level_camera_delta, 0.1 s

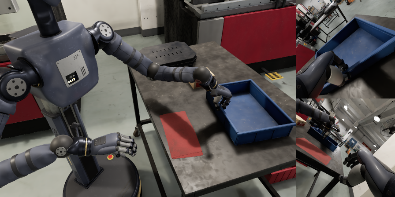R -124 622 497, 57 82 8, 80 -57 17, 36, tips 15 21 125, 21 72 125, 4 72 125, -12 73 121, -27 75 109. L 297 700 787, 1 100 0, -99 1 -13, 3, tips 16 -33 124, 21 -51 125, 3 -51 124, -13 -50 122, -28 -50 109. Camera 1616, -5 61 79, 100 8 0

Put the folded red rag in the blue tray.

R499500500500500500501t500500499i500500500m500501500l500500500 L475499497500499501497t503470487i499518492m501505497r501507497l501502499
